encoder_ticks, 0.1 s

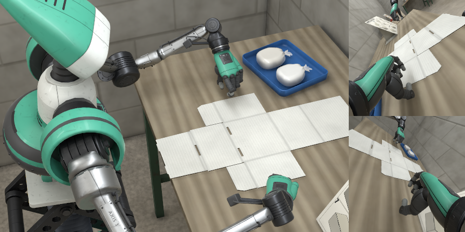R joints 24 70 -13 96 114 -65 -59, 494 -323 80, 13 23 -97, 46 85 26, 24, tips 17 19 107, 17 74 108, 6 44 74, -10 40 66, -22 39 60. L joints 46 24 -10 78 73 -99 -67, 547 190 36, 1 -16 -99, -9 98 -16, 25, tips 17 -19 106, 16 -74 108, 6 -44 74, -10 -40 66, -22 -39 59. Torso joints 230. Base. Camera 42 -1211 1253, 17 73 -66, 96 -27 -5
2324,2846,1905,3145,3347,1311,1377,24,17,19,107,17,74,108,6,44,74,-10,40,66,-22,39,60,2566,2321,1935,2937,2881,920,1283,25,17,-19,106,16,-74,108,6,-44,74,-10,-40,66,-22,-39,59,230,0,0,2048

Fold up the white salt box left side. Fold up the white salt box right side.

2438,2752,1825,3089,3292,1247,1363,24,16,19,107,17,74,108,6,44,74,-10,40,66,-21,40,60,2566,2321,1936,2937,2881,920,1283,25,16,-20,107,16,-74,108,6,-44,73,-10,-40,66,-21,-39,60,230,0,0,2048
